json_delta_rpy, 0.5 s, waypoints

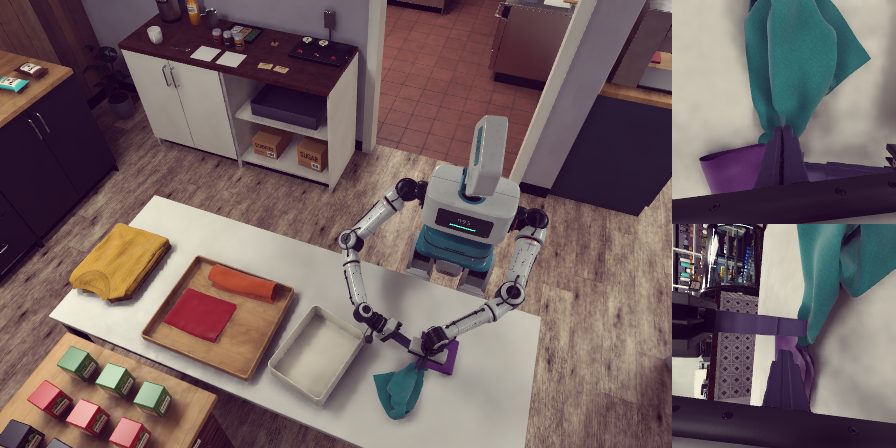R 531 -23 49, 10 92 -37, -4 -37 -93, 0. L 577 -9 29, 0 -11 -99, 0 -99 11, 2. Base. Camera 1346 -31 1721, -59 -24 -77, -37 93 -1

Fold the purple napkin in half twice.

{"right": {"position": {"x": 2.2, "y": 2.3, "z": -0.8}}, "left": {"position": {"x": 1.5, "y": -0.9, "z": -7.2}, "rotation": {"roll": 0.1, "pitch": 0.0, "yaw": 0.0}}, "base": {"forward": 0.1, "left": 0.0, "turn_left": 0.0}}
